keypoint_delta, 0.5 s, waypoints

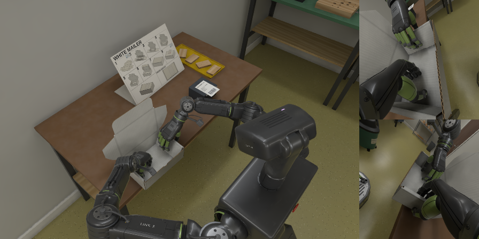R -43 1085 768, -5 100 -5, -72 -6 -69, 36, tips 15 23 124, 21 72 125, 4 76 125, -12 71 121, -28 76 109. L -159 1107 651, 0 100 0, -33 0 -94, 44, tips 15 -18 124, 21 -77 125, 4 -77 125, -13 -77 121, -27 -79 109. Base. Camera 1984, 0 76 65, 100 0 0

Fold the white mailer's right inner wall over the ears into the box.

R503506505494499494510501510t501509498i500495499m500495500r500500500l500494500 L500512498501500504499500496t499499500i499499501m499500500r500501500l500500500 B500500500
